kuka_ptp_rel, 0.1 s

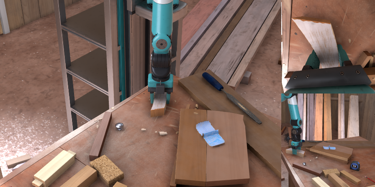R joints 51 56 119 0 5 0, 466 -391 23, 0 0 -100, 78 63 0, 50. Torso joints 830. Camera 1390 -1536 1137, -54 60 -60, 74 67 0

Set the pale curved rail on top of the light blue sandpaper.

PTP_REL {A1 0.01, A2 -1.93, A3 0.82, A4 0.00, A5 1.10, A6 0.00}
GRIP(40.0)
